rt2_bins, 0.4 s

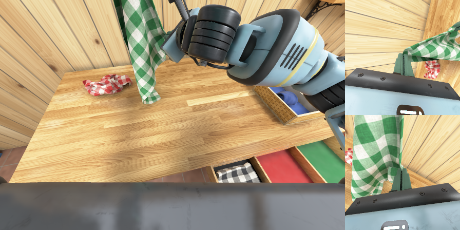R 609 11 1093, 87 38 -32, 50 -66 56, 2. L 607 124 1297, 86 0 -51, -51 0 -86, 2. Base. Head 0 55. Camera 203 0 1248, 57 0 -82, 0 -100 0

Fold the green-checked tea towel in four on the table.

0 128 129 129 130 127 129 255 128 128 128 128 128 128 255 128 128 128 128 128
